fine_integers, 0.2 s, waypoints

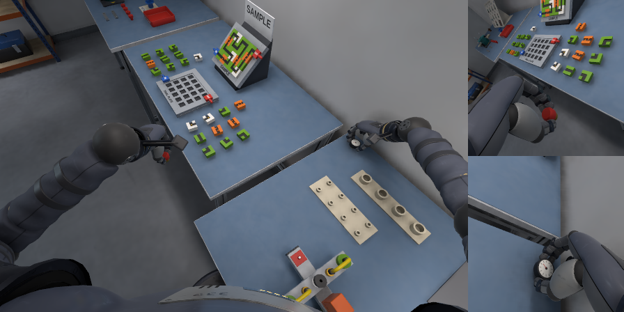R 654 -393 21, 0 0 -100, 93 37 0, 29, tips 15 25 124, 24 70 125, 6 70 125, -10 40 65, -21 39 59. L 430 230 185, 0 0 -100, -99 -13 0, 15, tips 14 -30 124, 23 -60 125, 7 -60 125, -10 -43 56, -22 -42 51. Base. Head 6 57. Camera 120 7 690, 54 6 -84, 10 -99 0
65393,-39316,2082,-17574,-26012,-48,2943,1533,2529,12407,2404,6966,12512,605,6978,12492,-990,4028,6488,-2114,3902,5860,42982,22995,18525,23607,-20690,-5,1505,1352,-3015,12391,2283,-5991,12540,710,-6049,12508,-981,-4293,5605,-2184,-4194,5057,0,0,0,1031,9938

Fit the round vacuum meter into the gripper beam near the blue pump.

65407,-39319,3064,-17578,-26010,-54,1352,1604,3989,11945,2304,6267,12312,553,6222,12225,-990,4028,6188,-2098,3899,5643,42973,23009,18535,23608,-20689,-4,0,1807,-5607,11394,2034,-4513,11935,629,-5028,12026,-998,-4273,5598,-2148,-4196,5046,1,0,4,1016,9934
